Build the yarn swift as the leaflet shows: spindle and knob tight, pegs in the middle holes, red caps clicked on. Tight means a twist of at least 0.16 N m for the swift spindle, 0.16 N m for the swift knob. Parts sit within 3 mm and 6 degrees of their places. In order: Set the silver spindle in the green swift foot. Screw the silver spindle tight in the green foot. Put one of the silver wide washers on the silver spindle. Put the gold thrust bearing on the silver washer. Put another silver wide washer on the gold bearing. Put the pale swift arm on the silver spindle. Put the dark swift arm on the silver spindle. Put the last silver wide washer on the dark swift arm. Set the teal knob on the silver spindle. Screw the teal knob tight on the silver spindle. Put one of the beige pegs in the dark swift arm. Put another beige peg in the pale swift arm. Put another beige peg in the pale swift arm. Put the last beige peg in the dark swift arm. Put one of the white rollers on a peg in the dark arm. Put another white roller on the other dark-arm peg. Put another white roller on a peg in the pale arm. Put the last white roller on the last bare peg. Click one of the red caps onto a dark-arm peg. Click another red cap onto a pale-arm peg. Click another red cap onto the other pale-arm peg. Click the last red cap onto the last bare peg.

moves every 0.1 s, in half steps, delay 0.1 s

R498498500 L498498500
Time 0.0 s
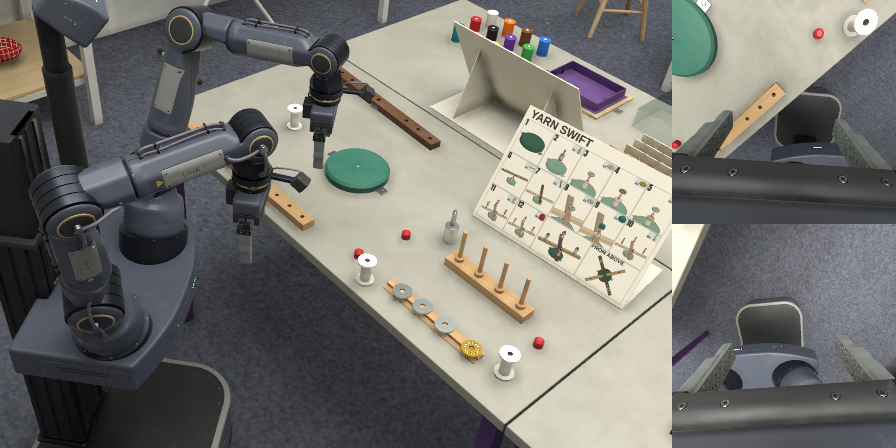C541 R480747519500600500488500401110e411700483 L511754600500600500488500401110e439701630

R498496500 L498496500
R498486500e500488500 L498486500e500488500
R498474500e500472500 L498474500e500472500
R498460500e500458500 L498460500e500458500
R496452500e500456500 L498452500e500456500
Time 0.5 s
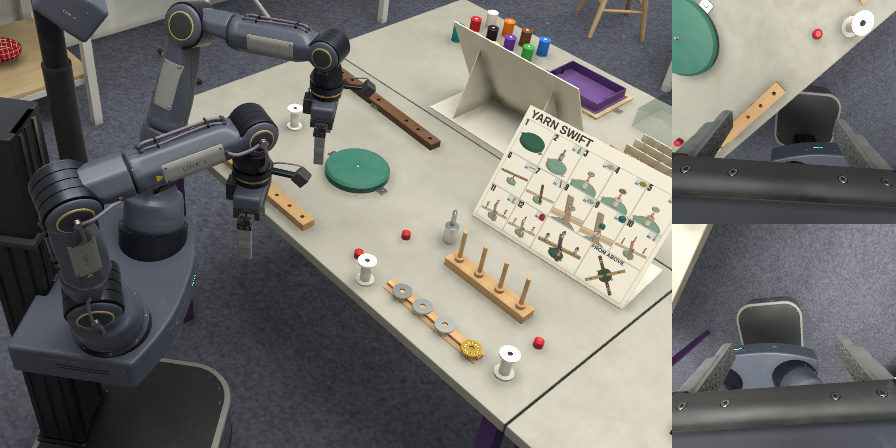C541 R480742519500600500488500401110e411695483 L511749600500600500488500401110e439696630

R498440500e502454500 L498440500e502456498
R498446502e502456500 L498446500e502456498
R498452502e502456500 L498452500e500456500
R498458500e500456500 L498458500e500458500
R498456500e500456500 L498454500e500456500
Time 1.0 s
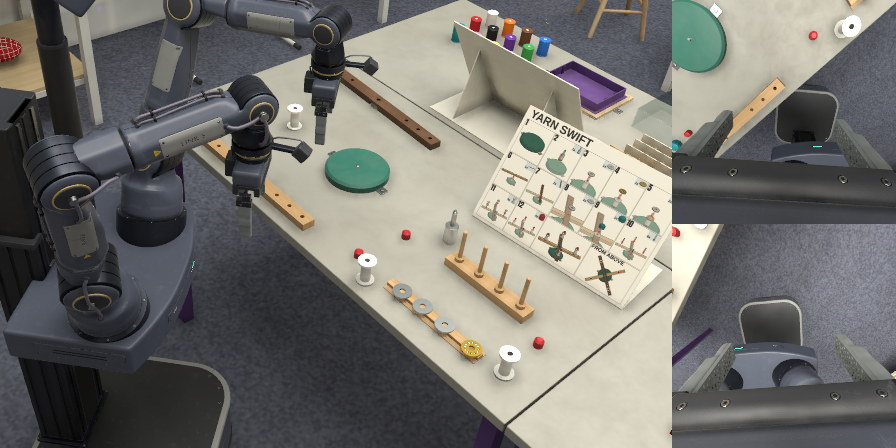C541 R480729519500600500488500401110e411683483 L511736600500600500488500401110e439685630

R498456500e500456500 L496456500e500456500
R498456500e500456500 L496456500e500456500
R498456500e500456500 L498456500e500456500
R496456500e500456500 L498456502e500456500
R496456500e500458500 L498456500e500458500
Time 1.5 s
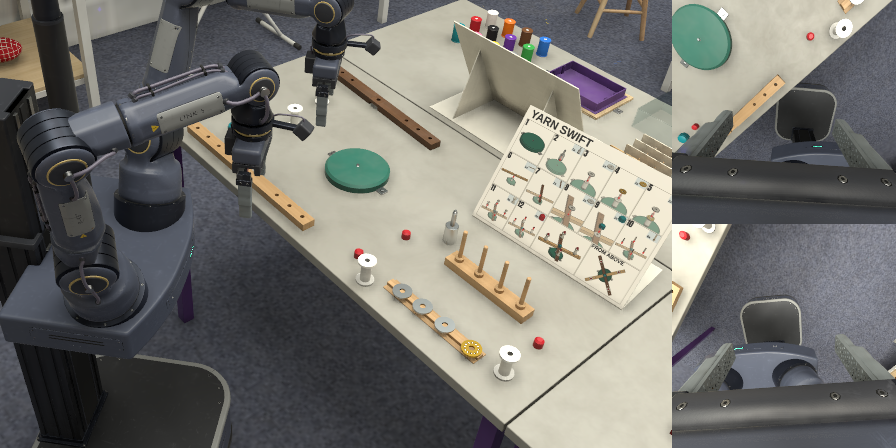C541 R480719519500600500488500401110e411674483 L511725600500600500488500401110e439676630

R498456500e500456500 L498456500e500456500
R498456500e502456500 L498456500e502456500
R498458500e500456500 L498458500e500456500
R498464500e500456500 L498462500e500456500
R498476500e498464500 L496474500e500464500
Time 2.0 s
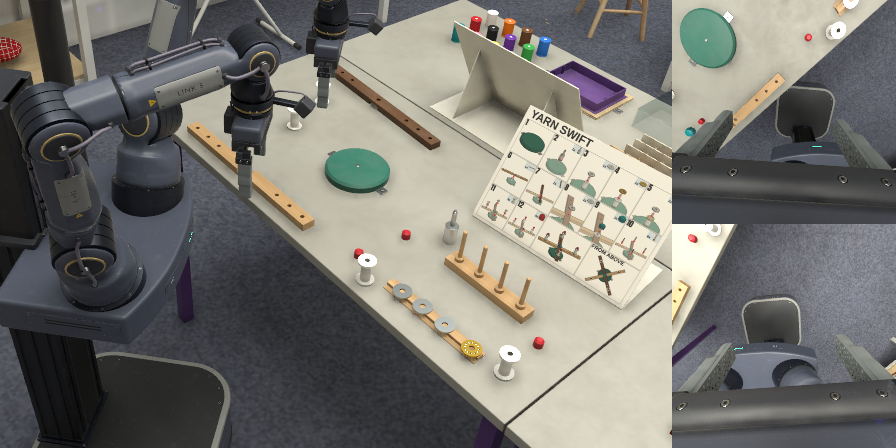C541 R480707519500600500488500401110e411661483 L511714600500600500488500401110e439662630

hold
R496496500
hold
hold
hold
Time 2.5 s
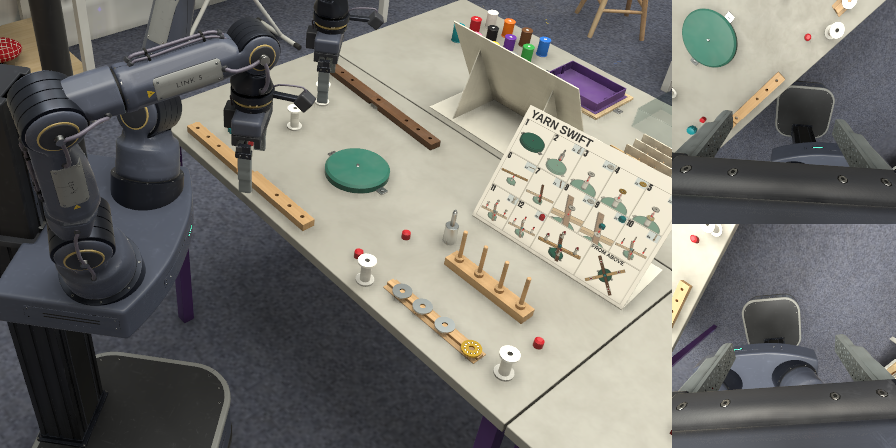C541 R480706519500600500488500401110e411659483 L511713600500600500488500401110e439660630

B501499500
B505495501
B514488502
B526478504
B536470505
B542464506
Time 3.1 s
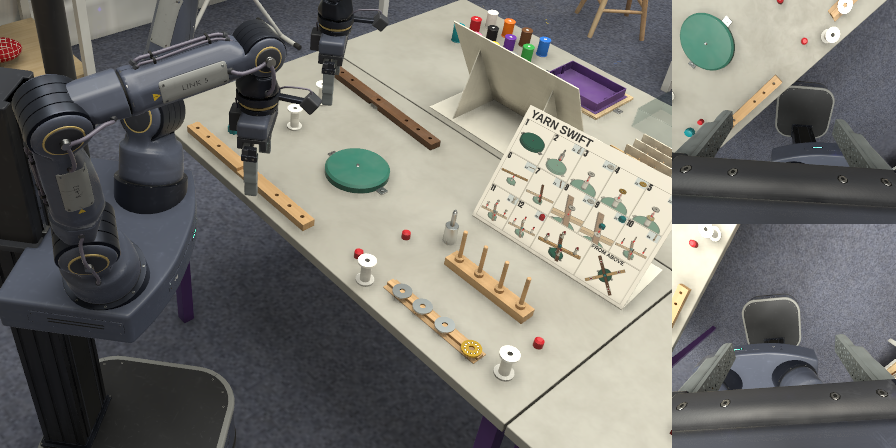C541 R484705515500600500489500401110e416659478 L515712596500600499489499401110e443660625

B547460507
B549458507
B549458507
B545461506
B540466506
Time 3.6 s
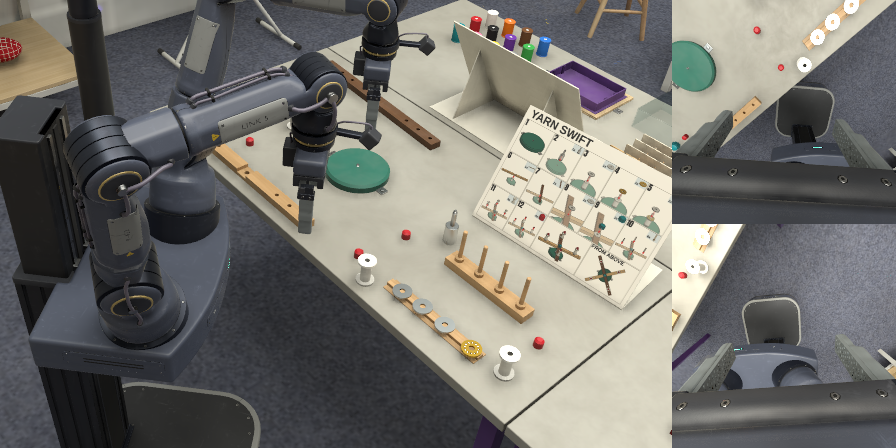C541 R508706493500600500491500400110e439659456 L536713575500600500491500400110e463660603

R496498502 B530474505
B521482503
hold
hold
hold
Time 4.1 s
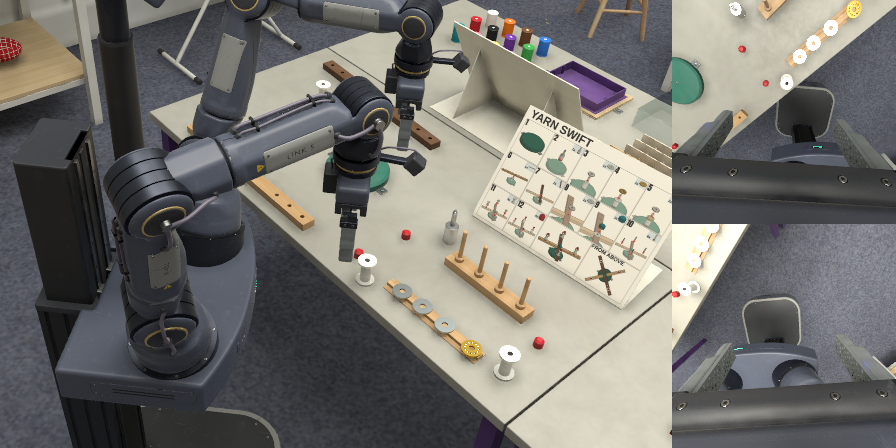C541 R521706481500600501492500400110e453659443 L548713563500600500492500400110e474660591

hold
hold
hold
hold
hold
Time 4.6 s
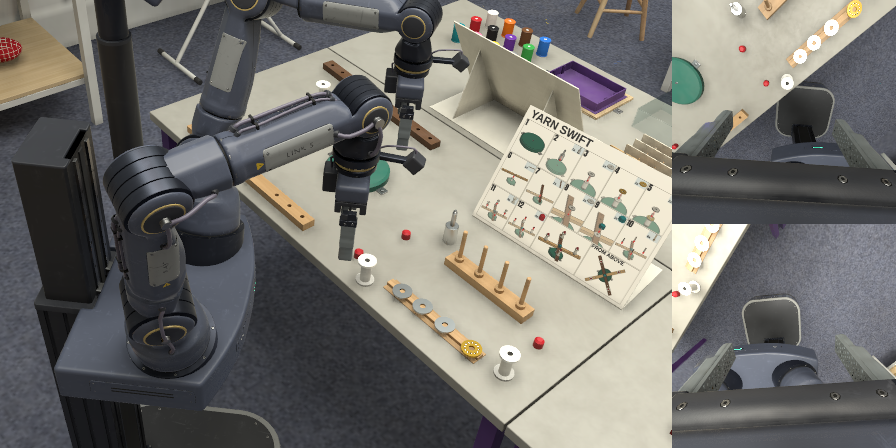C541 R521706482500600500492500400110e453659443 L548713564500600500492500400110e474660591

hold
hold
L509516507500490500460
L523534516500480500460
L532554525500470500460
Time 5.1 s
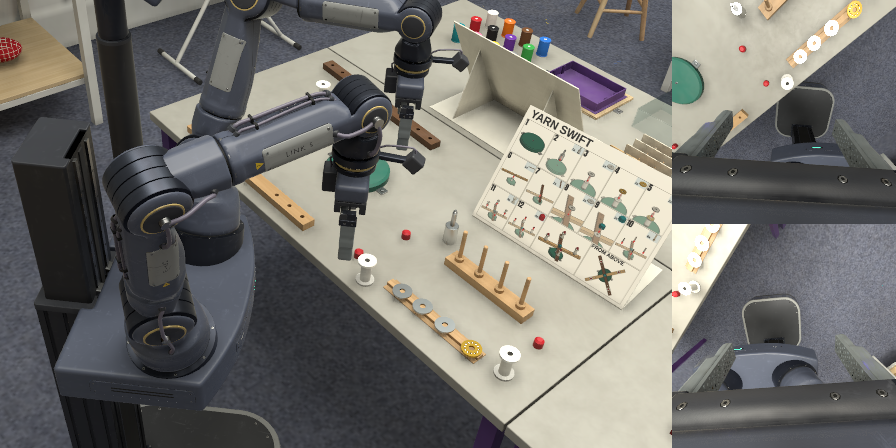C541 R520706482500600500492500400110e453659443 L548713564500600500494500400110e475660591

L535562530500466498500
L539566532500462498500
L541564530500462498460
L541564530500464500472
L543566530500464500500
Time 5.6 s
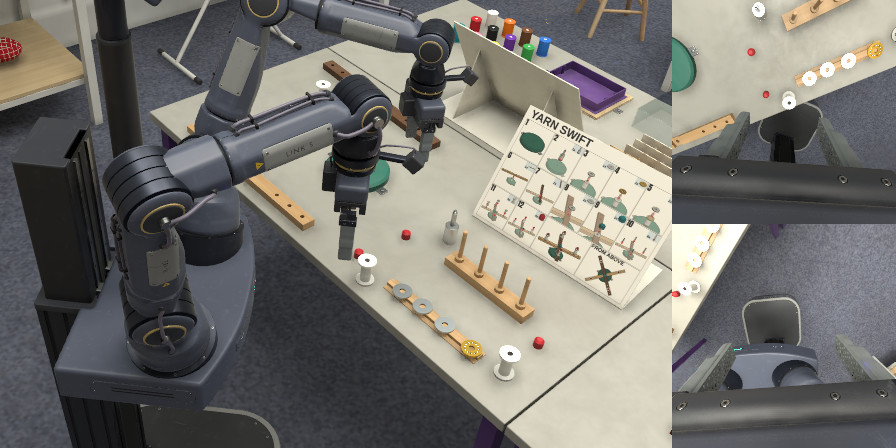C541 R520706482500600500492500400110e453659443 L559731572500600500528500404059e485663589

L543566532500462500500
L543566534500462498500
L543566536500462498500
L545568537500462498500
L547572533500462500500
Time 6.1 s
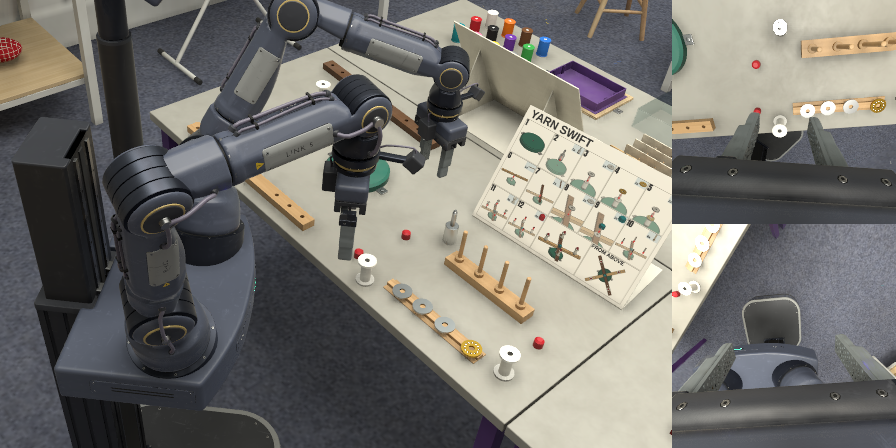C541 R520706482500600500492500400110e453659443 L570747580500600500555500416052e494668588

L543572530500464500500
L543570530500464498500
L543568534500462498500
L545566533500462498500
L545566533500462498500
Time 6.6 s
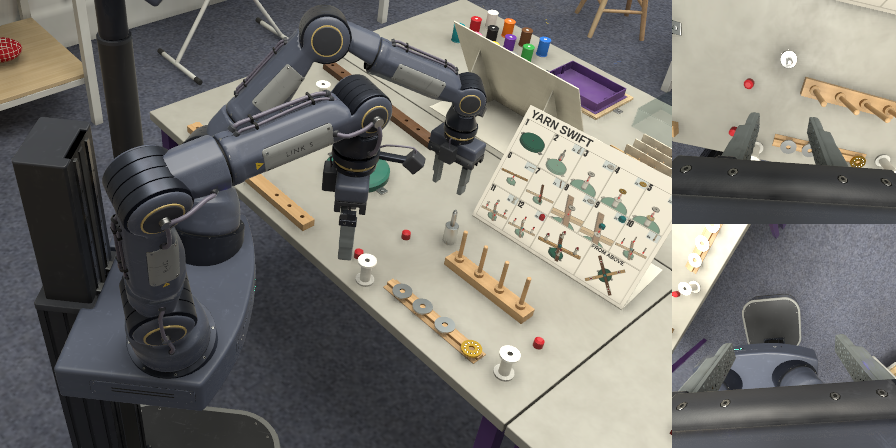C541 R520706482500600500492500400110e453659443 L582765589500600500580500439052e509678587

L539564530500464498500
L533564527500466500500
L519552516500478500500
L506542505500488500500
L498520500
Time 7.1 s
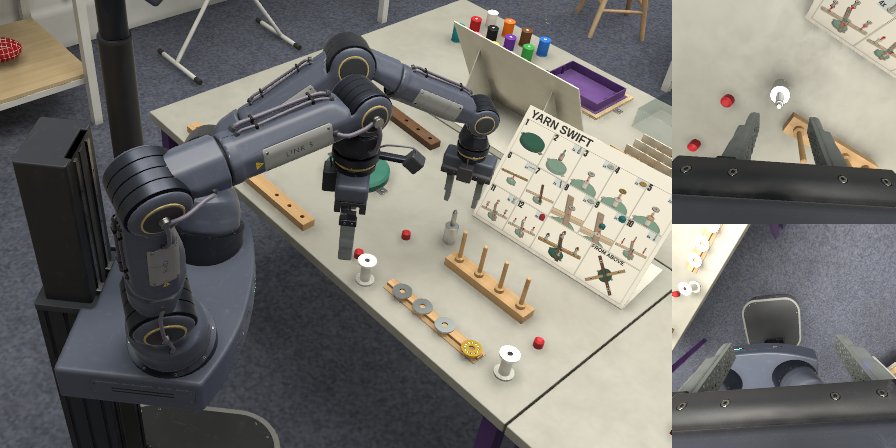C541 R521706482500600500492500400110e453659443 L592783596500600500594500466052e521692587

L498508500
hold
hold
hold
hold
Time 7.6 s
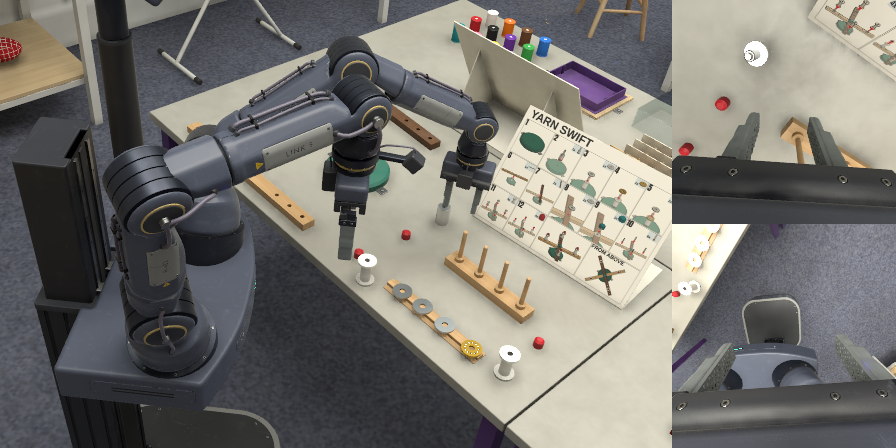C541 R520706482500600500492500400110e453659443 L592785596500600500594500467052e521693587

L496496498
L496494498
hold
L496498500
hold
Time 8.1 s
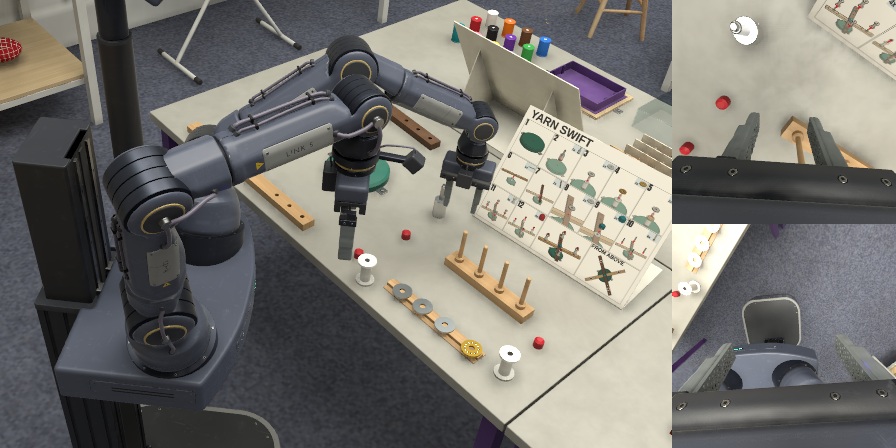C541 R520706482500600500492500400110e453659443 L591785596500600500594500466052e521692587

hold
L492494521500490498500
L485490547500478498500
L481486572500468500500
L480488582500464500500
L481488587500462500500
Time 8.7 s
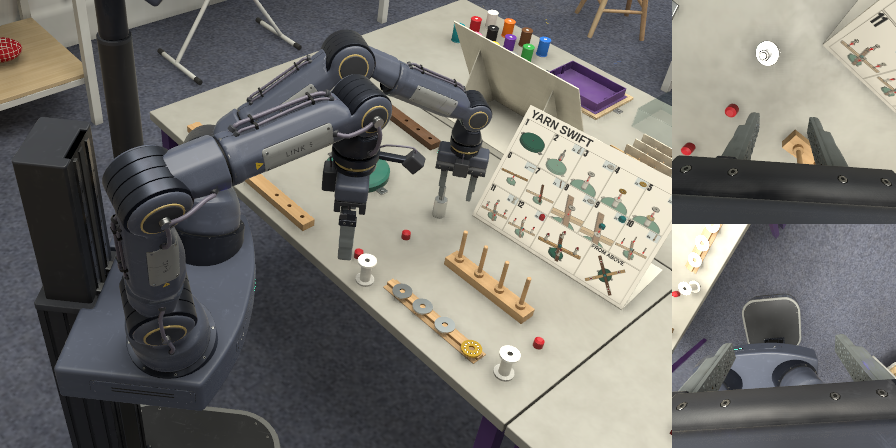C541 R520706482500600500492500400110e453659443 L588783608500600500599500486052e519691592

L482494579500464500500
L489508555500474500500
L492522525500486500500
L495520506
hold
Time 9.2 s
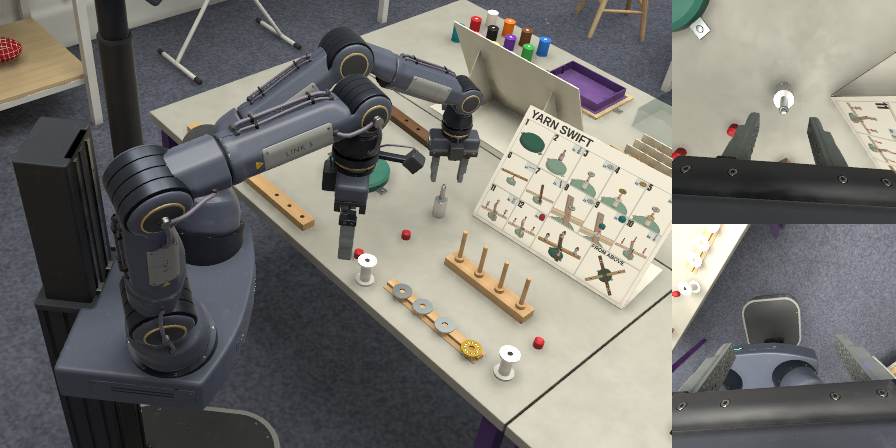C541 R521706482500600500492500400110e453659443 L586785620500600500600500505052e519693597

hold
hold
L498510502502492500500
L498524504502484500500
L496544502500482500500
L496556500500488500500
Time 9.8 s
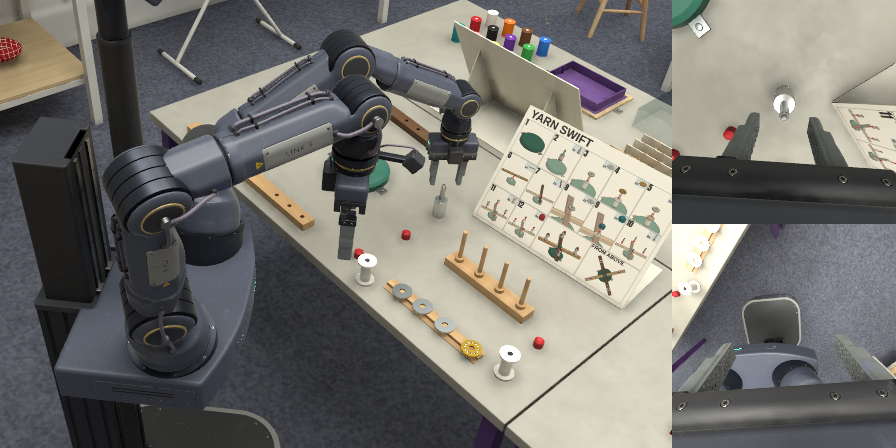C541 R520706482500600500492500400110e453659443 L586789621500600501599500512052e520696596

L496568500
L498570500
L498560500
L498538498
L498520498
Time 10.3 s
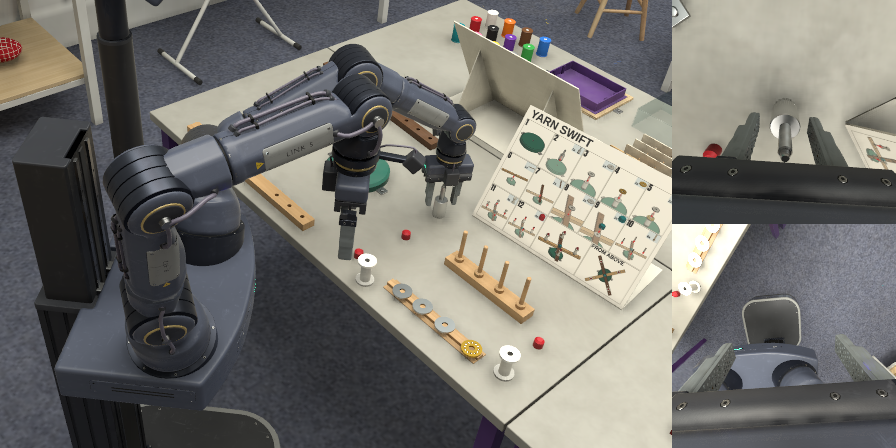C541 R521706482500600500492500400110e453659443 L586805621500600501599500516052e525704597

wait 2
L498498500500500500460
L498498500500500500460
L498498498500500500460
hold
L498496498500500498460
